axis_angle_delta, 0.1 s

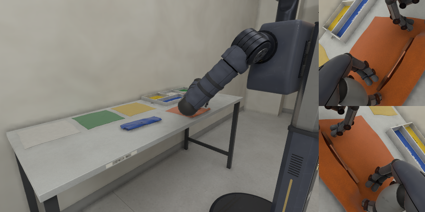R 540 -127 832, -2 -1 -100, 83 56 -2, 21, tips 15 29 125, 24 65 125, 7 64 125, -10 41 66, -22 39 60. L 513 38 833, -3 1 -100, -96 27 3, 20, tips 15 -29 125, 24 -64 125, 6 -65 125, -10 -40 66, -21 -39 60. Base. Camera -277 908 1211, 76 -58 -29, -61 -80 0

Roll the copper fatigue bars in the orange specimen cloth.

right position: 0.8 0.1 0.0; rotation: 0.57 -0.82 0.00 1.0; gripper: 2.1; thumb: 0.0 0.0 0.0; index: 0.0 0.0 0.0; middle: 0.0 0.0 0.0; ring: 0.0 0.0 0.0; little: 0.1 0.1 -0.1
left position: 0.8 0.1 0.0; rotation: -0.19 -0.98 0.00 1.1; thumb: 0.0 0.1 0.0; index: 0.0 0.0 0.0; middle: 0.0 0.0 0.0; ring: 0.0 -0.1 -0.1; little: 0.0 0.0 0.0
